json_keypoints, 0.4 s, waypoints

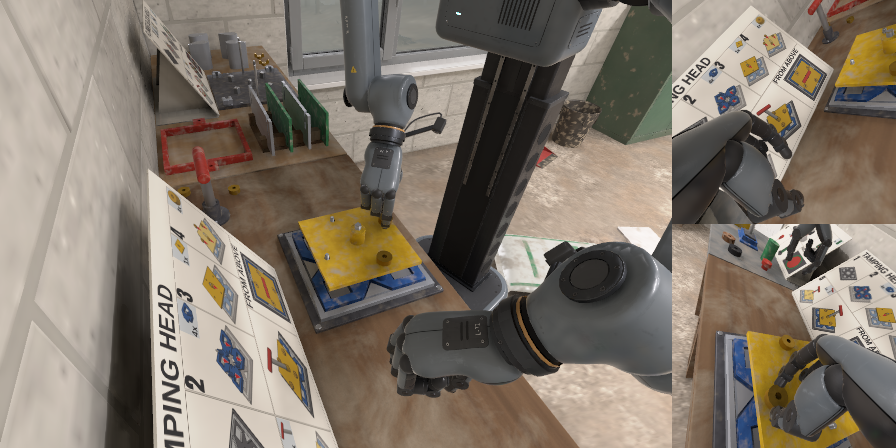R 468 61 864, -1 1 -100, 85 53 -1, 9, tips 15 29 123, 25 64 124, 6 45 63, -13 42 56. L 688 325 915, 0 0 -100, -57 82 0, 24, tips 17 -19 124, 26 -74 125, 6 -44 75, -13 -41 66. Camera 906 402 1324, -51 -55 -66, -75 66 2
{"right": {"points": [470.2, 59.7, 984.0, 456.0, 53.3, 864.1, 480.8, 68.8, 863.9], "thumb": [14.9, 28.7, 122.8], "index": [25.1, 64.0, 124.0], "middle": [5.6, 44.8, 63.1], "ring": [-13.5, 42.1, 56.4]}, "left": {"points": [688.4, 324.6, 1035.5, 675.6, 342.9, 915.6, 700.5, 307.0, 915.4], "thumb": [16.7, -18.6, 123.6], "index": [26.0, -73.7, 124.6], "middle": [5.6, -43.7, 74.7], "ring": [-13.1, -40.5, 66.3]}}

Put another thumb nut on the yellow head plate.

{"right": {"points": [464.3, 59.7, 983.2, 454.7, 62.9, 863.3, 474.2, 58.6, 863.2], "thumb": [22.0, 44.6, 118.8], "index": [24.1, 49.9, 119.0], "middle": [5.6, 44.8, 63.0], "ring": [-13.4, 42.1, 56.4]}, "left": {"points": [687.5, 325.2, 1035.4, 675.2, 343.8, 915.4, 700.2, 307.5, 915.3], "thumb": [16.6, -18.8, 123.6], "index": [26.3, -73.0, 124.6], "middle": [5.6, -43.7, 74.8], "ring": [-13.4, -40.7, 65.5]}}
